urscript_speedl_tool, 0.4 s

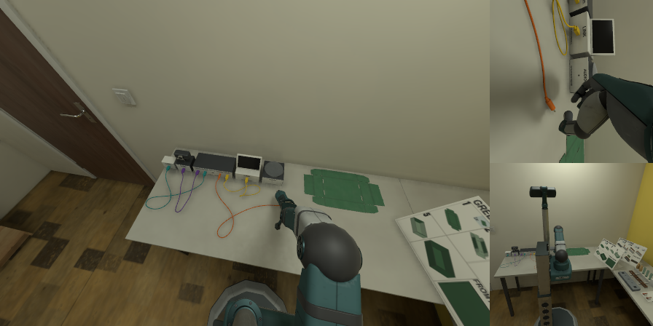R 217 828 359, 50 83 25, -44 0 90, 12, tips 17 28 106, 17 67 108, 7 43 74. Base. Head 100 54. Camera 877, 0 81 59, 100 0 0

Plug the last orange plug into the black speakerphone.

speedl(in_tool([0.019, 0.000, 0.021, 0.00, 0.00, 0.00]), a=5)
rq_move(221)
set_thumb([0.000, 0.000, 0.000])
set_index([0.000, 0.000, 0.000])
set_middle([0.000, 0.000, 0.000])
set_base([0.000, 0.000, 0.000])
set_head([0.00, 0.00])
